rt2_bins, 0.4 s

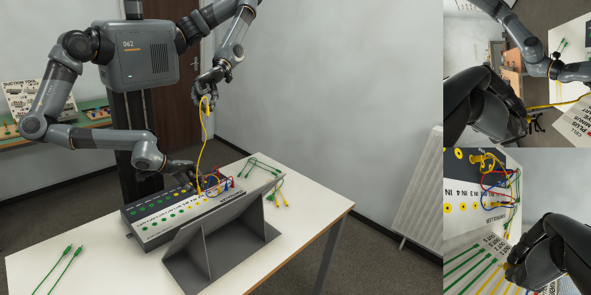R 465 -22 197, 66 29 -69, -42 91 -2, 5, tips 17 32 124, 24 52 125, 6 55 125, -13 41 59. L 454 31 483, 64 -37 -67, 51 86 0, 1, tips 17 -35 123, 24 -50 123, 6 -57 125, -14 -42 57. Base. Camera 1104 -448 763, -68 57 -46, 63 77 2

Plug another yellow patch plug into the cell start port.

0 115 148 127 125 135 132 255 128 128 128 128 128 128 128 128 128 128 128 128 115 163 99 128 128 132 255 128 128 128 128 128 128 128 128 128 128 128 128 128 128 128
